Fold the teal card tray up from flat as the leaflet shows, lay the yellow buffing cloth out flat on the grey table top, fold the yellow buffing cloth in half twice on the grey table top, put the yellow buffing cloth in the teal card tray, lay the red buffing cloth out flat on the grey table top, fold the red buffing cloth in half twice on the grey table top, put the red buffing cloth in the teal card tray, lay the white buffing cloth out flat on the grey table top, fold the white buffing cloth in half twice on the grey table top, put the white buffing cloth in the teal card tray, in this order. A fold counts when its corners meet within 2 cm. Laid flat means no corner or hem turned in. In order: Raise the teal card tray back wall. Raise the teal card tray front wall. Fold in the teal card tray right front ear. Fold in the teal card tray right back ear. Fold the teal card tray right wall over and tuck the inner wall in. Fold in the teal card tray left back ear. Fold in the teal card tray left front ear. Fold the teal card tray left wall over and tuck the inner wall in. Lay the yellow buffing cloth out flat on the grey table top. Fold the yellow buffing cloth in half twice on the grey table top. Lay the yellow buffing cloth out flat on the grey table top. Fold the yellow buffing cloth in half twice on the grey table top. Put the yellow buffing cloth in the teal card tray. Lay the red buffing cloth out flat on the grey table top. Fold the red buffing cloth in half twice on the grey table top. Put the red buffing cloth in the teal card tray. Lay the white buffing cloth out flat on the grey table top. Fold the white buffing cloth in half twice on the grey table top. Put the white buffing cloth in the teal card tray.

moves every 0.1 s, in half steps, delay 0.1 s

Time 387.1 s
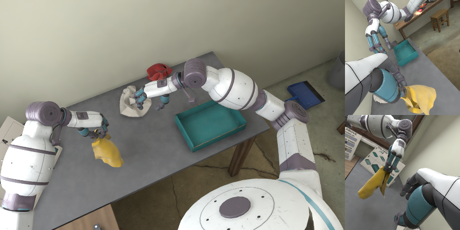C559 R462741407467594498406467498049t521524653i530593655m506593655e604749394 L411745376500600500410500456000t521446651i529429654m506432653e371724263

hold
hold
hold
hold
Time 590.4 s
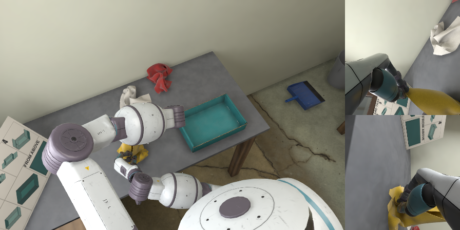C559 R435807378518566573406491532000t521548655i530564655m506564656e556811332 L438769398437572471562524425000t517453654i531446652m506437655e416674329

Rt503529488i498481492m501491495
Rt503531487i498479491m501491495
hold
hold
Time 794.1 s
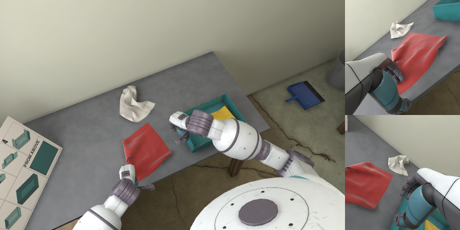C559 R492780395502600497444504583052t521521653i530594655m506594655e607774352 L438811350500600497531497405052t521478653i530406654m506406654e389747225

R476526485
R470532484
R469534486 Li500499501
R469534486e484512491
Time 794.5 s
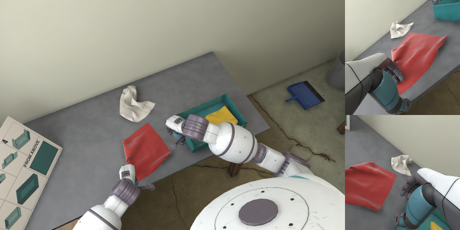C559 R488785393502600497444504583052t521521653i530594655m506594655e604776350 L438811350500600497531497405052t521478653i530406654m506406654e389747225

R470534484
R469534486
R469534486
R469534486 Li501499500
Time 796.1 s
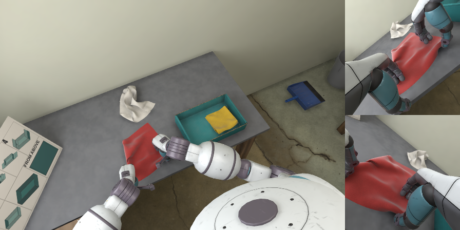C559 R472811385502600497444503583052t521521653i530594655m506594655e595784341 L438811349500600497531497405052t521478653i530406655m506405654e389747225

R500504500
Ri500500499 Li500498500
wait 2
R504504497
R507504492
R510504485
R513502480i500500501
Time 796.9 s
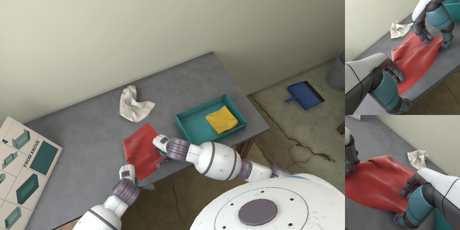C559 R472811384502600498444503583052t521521653i530594654m506594654e596784340 L438811349500600497531497405052t521478653i530406654m506405654e389747225

R516502479
R516504479m500501500
R514504478 Li500499500
R515504476m500500501
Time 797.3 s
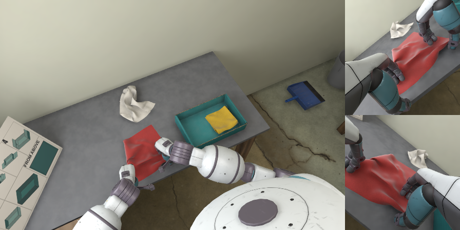C559 R475811380502600498444503583053t521521653i530596655m506594654e599785338 L438811349500600497531497405052t521478653i530406654m506405654e389747225

R514504478498500499500i500498500m500499500
R514504478
R512502477i500498500
R512502477
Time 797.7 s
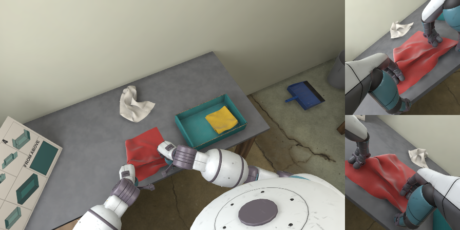C559 R478811375501600498444503583053t521521653i530595655m506594654e602786335 L438811349500600497531497405052t521478653i530406654m506405654e389747225

R512504477 Li500499501
R512502477 Lm500501501
R512502477i500499499
R511504476
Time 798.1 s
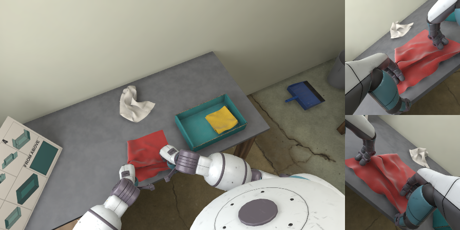C559 R481811370502600498444503583052t521521653i530594655m506594654e605786332 L438811349500600497531497405052t521478653i530406655m506405655e389747225

R511502476 Lm500500499
R511502476
R508502477i501500500m500501500 Li500499500
R506502476
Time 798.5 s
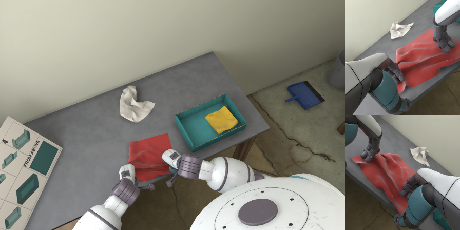C559 R483811365502600497444503583052t521521653i530593654m506594654e608787329 L438811350500600497531497405052t521478653i530406655m506406654e388747225

R507502474
R509502475
R509504475i500500501
R508502477i499500501
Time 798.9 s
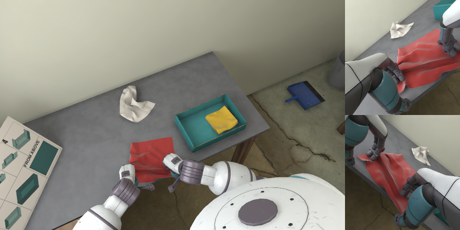C559 R485811360502600497444503583053t521521653i531594654m506595654e609787326 L438811350500600497531497405052t521478653i530406655m506406654e388747225

R506504481 Li501499500
R506504485 Li501499499
Ri500498500
hold
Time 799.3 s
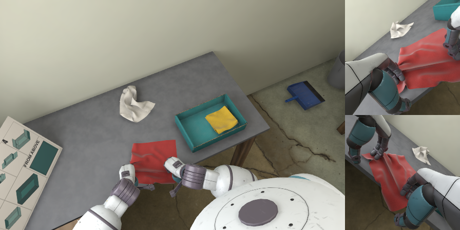C559 R486811356501600498444503583053t521521653i530596655m506595654e611788324 L438811349500600497531497405052t521478653i530405654m506406654e389748225

R500504500i500497499 Li500499500
Lm500500501
Li499500501
hold
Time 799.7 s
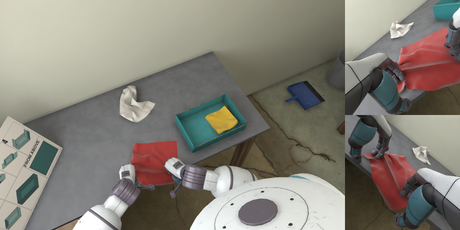C559 R487811356502600498444503583052t521521653i530594654m506595654e611788324 L438811350500600497531497405052t521478653i531405654m506406654e389748225

Rm500499500
Li500501500m500499500
Ri500500501m500499501
hold
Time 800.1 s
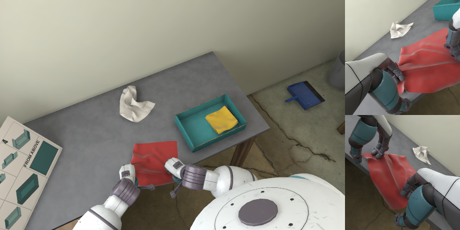C559 R487811356502600497444503583052t521521653i530593654m506594654e611788324 L438811350500600497531497405052t521478653i530405655m506406655e389748225

hold
hold
R498504504 L500504496i500501500
R498504508i501501500 L501504494
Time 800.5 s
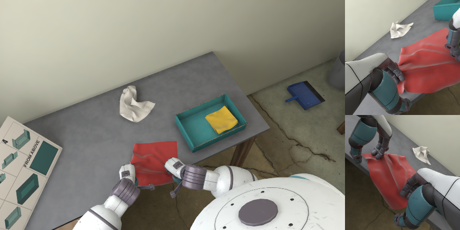C559 R487811356502600498444503583052t521521653i530593655m506594655e611788324 L438811350500600497531497405052t521478653i530405655m506406655e389748225

R496504511m500501500 L504502489
R496502516i500503500 L505504487i500502500
R495502518m500502500 L506504485
R495504518i500503500m500502500 L506504485
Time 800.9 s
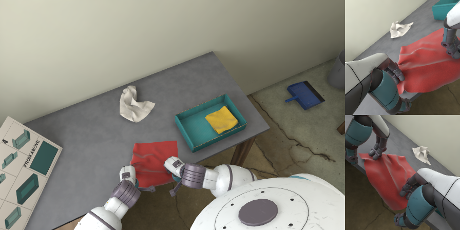C559 R486811357502600497444503583051t521521653i530593655m506593655e610788325 L439811348500600497531498405053t521478653i530405655m506405655e388747224

R496504516 L506504485498502499500
R497502514 L506502485
R497504514i500502500 L506502485
R496504516 L508504486498500499500i500502499
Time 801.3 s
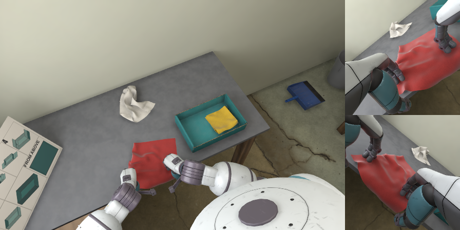C559 R485811361502600497444503583053t521521653i530594655m506595654e609787326 L440811344500600497530497405052t521478653i530406655m506405655e388747221

R496504516 L508504486
R494502515 L508502486m500501500
R494502515 L508502486i500499501
R494504515 L508504486i500498501
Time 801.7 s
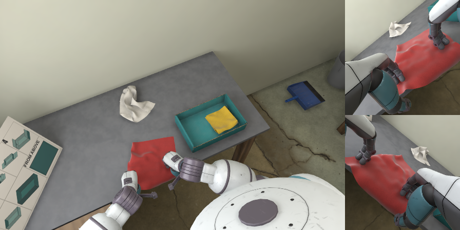C559 R484811363502600497444503583053t521521653i530594654m506594654e608787327 L442811342500600497530497405051t521478653i530408654m506405654e388747219

R495504513i499502500 L509504487
R496504511 L509504487
R495504513 L509502487
R493502512 L508504486
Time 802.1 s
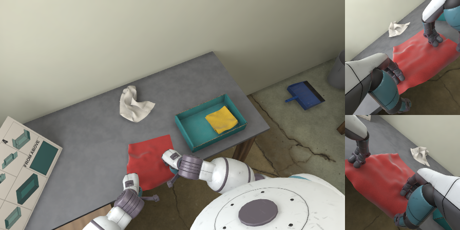C559 R483811366502600497444503583053t521521653i529595654m506594654e607787329 L443811339500600497530497405053t521478653i530405655m506406654e389747217

R494504511i500501501 L506504489
R496504507 L505504491i500502500
Ri501501501
hold
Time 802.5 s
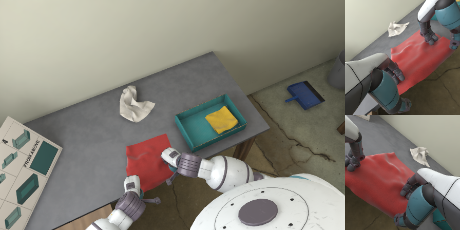C559 R482811368502600497444503583052t521521653i529593655m506595654e606787329 L445811337500600497530497405053t521478653i530404655m506406654e389747216

Ri501503500 Li500503499
R499504502
hold
L500502500m500499500
Li500499501
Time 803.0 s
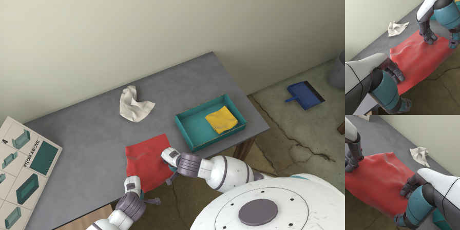C559 R482811368502600497444503583053t521521653i530595655m506595654e606787329 L445811336500600497530497405052t521478653i530407654m506406654e389747216

Rm500500501
hold
R500500500t500499500i500503500 L500500500i500497500
R501496498500500500500m500501500 L500496500501500498500
R503490495504500502500t500498500m500503500 L500492500504498500500t501502500i500495500m500498500
R508486489507500504500 L499490497510498503500i500498500
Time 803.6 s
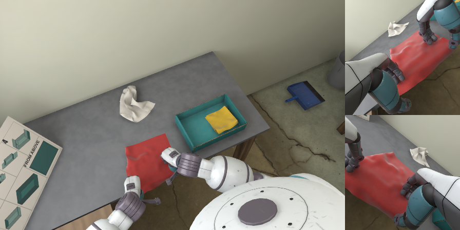C559 R483810368501600498444502583056t521521653i530597655m506596655e607787329 L445810337501600498531498405054t521479653i530404655m506405654e389746215

R511490479511500508500t500497500i500501500m500503500 L500494496518500505500t500503500i500498500m500497500
R514500474515500510500 L502502492523500508500t500503500
R514506471518500512500t501497500i500502500m500502499 L503508490525500509500t500503500i500498500m500497500
R514510469518500512500t501497500i500502500m500502499 L502510492527500508500t500503500i500498500m500497500
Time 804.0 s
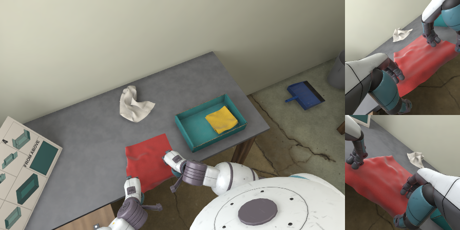C559 R485809363494599509445490583061t521518653i530599655m506599655e614787323 L445810336496599513531514406060t521482653i530402655m506402654e391747208

R516512470518500512500i500502500m500502500 L502512492527500508500i500498500
R515512472520500513500t500497500i500503500m500503500e549494460 L505514491527500510500t500503500i500497500m500497500e520510459
R512512477522500514500 L504514493527500510500t500503500
R510512485522500514500t500498500i500502500m500502500 L502514496527500508500i500498500m500498500
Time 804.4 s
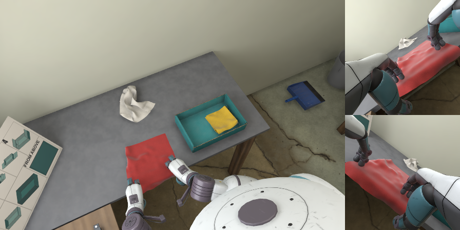C559 R487811358486597521446475581066t521515653i530601655m506602654e621787317 L445811335491595529529531410066t521485653i530399655m506398654e394749201

R505514491524500515500t500498500i500502500m500502500 L502516496526500507500t500502500i500498500m500498500
R504516493524500518500t500498500 L501514498525500509500t500502500
R501518494524500518500t500498500i500502500m500502500e528496456 L500516500527500510500t500502500i500498500m500498500
R503518495525500516500 L502516501527500508500
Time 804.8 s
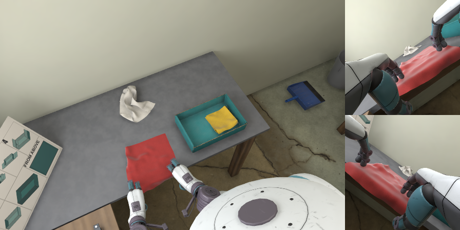C559 R488813357476590536450456575071t521513653i530603655m506604654e629786308 L445814336485587546527548417070t521488653i530397655m506396654e399752193

R502518496527500517500t500498500i499502500m500502500 L500516500526500507500t500502500i500498500m500498500
R502518496526500519500m500501500 L500516500525498509500e530524482
R500518496524500518500t500498500m500501500e509500462 L502516501525498509500t500502500i500498500
R500520496525500516500i500501500 L500516500525500509500i500499500
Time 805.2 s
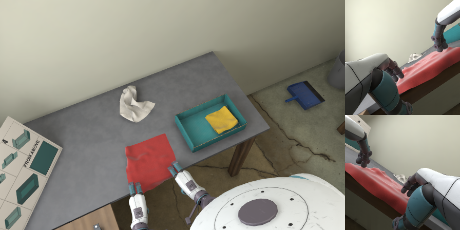C559 R488816357464576554458436564075t521510653i529606655m506606654e634785296 L445817336480575563523566429075t521490653i530394655m506394654e407758188

R501518498522500514500m500501500 L500516500523500508500i500499500m500499500
R501514498517500511500 L500512500519500506500
R500508500511500508500 L502508501511500504500
hold
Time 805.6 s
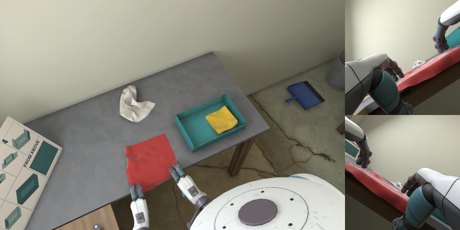C559 R488818357458566563463425555076t521510653i530606655m506606654e634785293 L445819337477565572520576438076t521490653i530394655m506394654e411762186

hold
R500500500
hold
R498502504t500497500i500503500m500503500 L499500502
R495506509502500501500t500496500i500504500m500504500 L496500507502500501500
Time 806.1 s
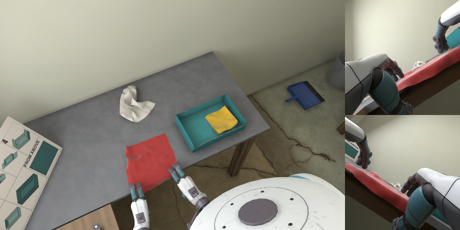C559 R488819357458565563464424554076t521510653i530606655m506606654e634785293 L445819337477565573520576438076t521490653i530394655m506393654e412762187

R491508513t500497500i500503500m500503500 L494500511t500501500
R490508515t500495500i500504500m500504500 L493500512
R489508517t500497500i500502500m500502500 L493502512
R490510515t500495500i500505500m500505500 L496502511
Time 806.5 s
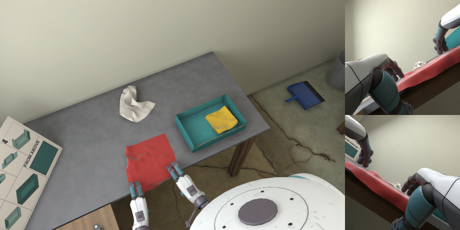C559 R486820360458564564464424554086t521505653i530611655m505611654e632786294 L444819339476564573520577439077t521491653i530394655m506393654e412763188

R488508518t500494500i500506500m500506500 L495502513
R484504525 L493502517
R481502531 L492500519
R482500533 L493500521
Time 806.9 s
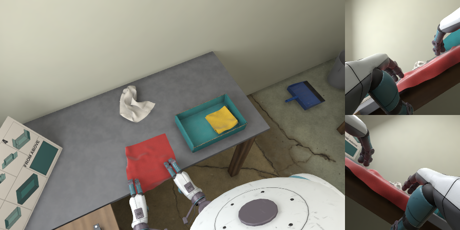C559 R482822365458564564464423553099t521498653i530617655m505617654e627788297 L443819343476564573520577439077t521491653i530394655m506393654e412764190

R487498525m500499500 L495498518i500501500
R494496511t500504500i500498500m500498500 Lt501496500i500503500m500502500
R501494498t500501500i500499500 L498496499t500499500i500501500m500501500
R503492495t500504500i500496500m500496500 L500496496
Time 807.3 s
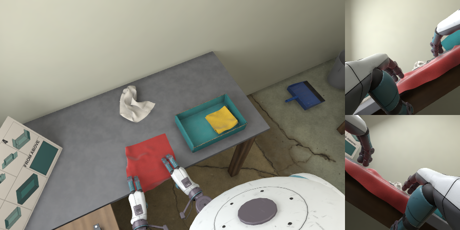C559 R480821368458565564464424554096t521500653i530616655m505616654e626789298 L442819345476564573520577439074t521489653i530395655m506394654e412765192

R502492496t500505500i500495500m500495500e504498505 L501496498t500497500i500503500m500502500
R502494496m500495500 L500496500t500499500i500501500m500501500
R503494495t500504500i500495500m500495500 L501496498t500497500i500504500m500504500
R506494489t500504500i500495500m500496500 L503496495t500496500i500504500m500505500
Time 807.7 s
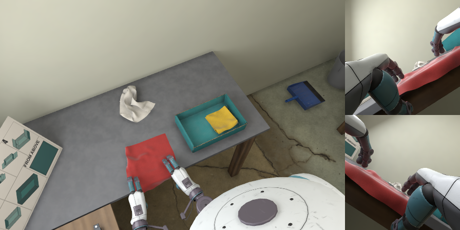C559 R481819367458565564464424554085t521505653i530611655m505610654e627788298 L442818345476564573520577439070t521488653i530397655m506396654e412765191

R508494486t500504500i500495500m500495500 L504496493i500505500
R508496486t500504500i500496500 L503494495t500496500i500505500m500505500
R508498486t500504500i500495500m500495500 L503494495t500496500i500505500m500505500
R508496486t500504500 L501494494t500496500i500505500m500505500
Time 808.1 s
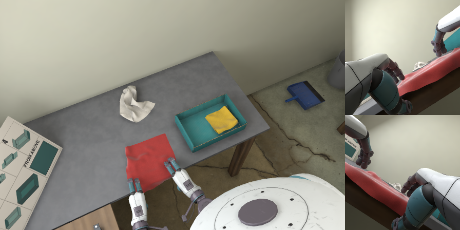C559 R482818365458565564464424554076t521509653i530605655m505605654e628788297 L443817343476564573520577439060t522483654i530403655m506402654e412764190

R508496486t500504500i500495500m500495500 L502494492t500494500i500505500m500505500
R508494486t500504500 L503492490t500496500i500505500m500505500
R508494486t500504500i500495500m500495500 L505494491t500494500i500505500m500505500
R507494488t500504500i500495500m500495500 L502494492i500505500m500505500
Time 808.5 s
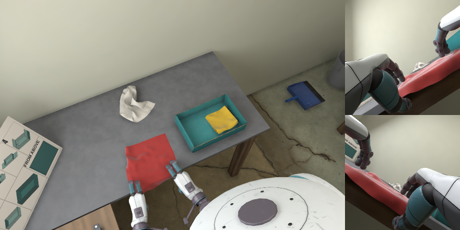C559 R484817362458565564464424554065t521514653i529600655m506600654e630787295 L443815342476564573520577439048t522478654i530410655m506409654e411763189

R507494488t500506500i500495500m500495500 L501496494t500495500i500505500m500504500
R507492488t500509500i500495500m500495500 L500496496t500495500i500504500m500504500
R506492489t500511500i500495500m500495500 L502496496t500495500i500505500m500504500
R504494493t500509500i500495500m500495500 L502496496t500495500m500504500
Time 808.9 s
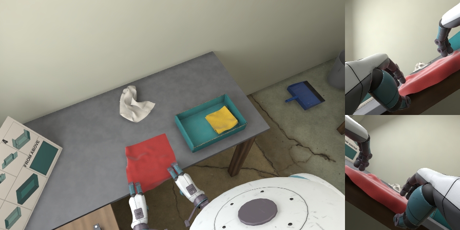C559 R486816359458565564464424554050t521522653i529593655m506593654e632786293 L444815340476564573520577439036t522472654i530416655m506414654e411762188

R503496495t500509500i500495500m500495500 L502498496t499495500i500504500m500504500
R503496495t500503500i500495500m500495500 L502498496t499495500m500504500e495496502
R503496495t500503500i500495500m500493500 L502498496t500495500i500504500m500504500
R503496495t500504500i500495500m500495500e504498505 Lt500498499i500501499m500499500
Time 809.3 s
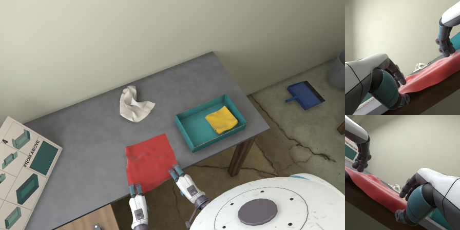C559 R486815358458565564464424554034t522531653i529586655m506585654e633786292 L444814340476564573520577439024t521465654i530421655m506420654e410762188

R502496496t500507500i500495500m500495500 L502500496t500495499i500504499m500501500
R502496496t500504500i500495500m500495500 Lt500498500i500501500
R502496496t500504500i501493500m500493500 L500498496t500497500i500503500m500504500
Rt500504500m500495500 L500498496t500497500i500503500m500504500
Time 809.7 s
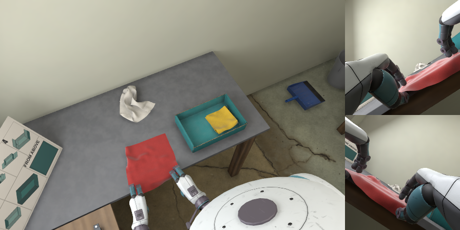C559 R487814357458565564464424554023t522536653i529580655m506579654e633786293 L444814339476564573520577439019t521462653i530423654m506421654e410761187

R503498499t500505500i500494500m500495500 Lt500496500i500504500m500505500
R503498499t500505500i500494500m500495500 L501498498t500496500m500505500
R503498499t499505500i500494500m500495500 Lt500496500i500503500m500505500
R501498498t499505500i500494500m500495500 Lt500496500i500504500m500505500
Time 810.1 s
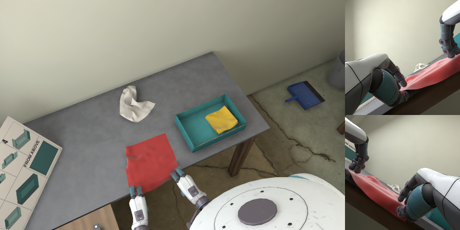C559 R487813357458565564464424554008t522543654i530571655m506572654e634785293 L444813338476564573520577439008t522457653i530428654m506428654e410761187

Rt500505500i500494500m500495500 Lt500496500m500505500
Rt500505500i500495500m500495500 Lt500496500i500504500m500505500
Rt500505500m500496500 Lt500496500i500504500m500505500
Rt500503499i500496499m500499500 Lt499496500i500504500m500505500
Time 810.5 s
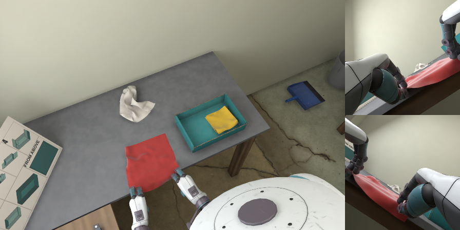C559 R487813356458565564464424554000t521549654i530566655m506566655e634785293 L444813338476564573520577439000t522452653i530432654m506434655e410761187

Rt501507498i500495498m500498499 Lt499496500i500505500m500505500
Rt501508498i499494498m500497499 Lt500495500i500506500m500504500
Rt501510497i499494498m500496499 Lt500493499i500507499
Rt501508497m500498499 Li500505498m500503499
